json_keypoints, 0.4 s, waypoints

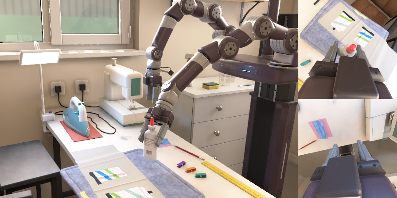R 494 -185 169, 1 0 -100, -7 -100 0, 60. L 700 170 130, 62 38 -68, 53 -85 0, 57. Camera 1173 1020 551, -46 -85 -27, -88 47 3
{"right": {"points": [493.6, -185.4, 289.1, 496.8, -145.6, 169.1, 491.6, -225.2, 169.1]}, "left": {"points": [626.0, 124.1, 211.6, 720.7, 137.8, 129.8, 680.2, 202.7, 129.5]}}

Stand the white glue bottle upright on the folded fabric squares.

{"right": {"points": [493.5, -185.4, 289.1, 496.9, -145.5, 169.2, 491.7, -225.1, 169.1]}, "left": {"points": [540.2, 58.6, 211.3, 629.7, 34.0, 129.2, 625.5, 95.8, 129.5]}}
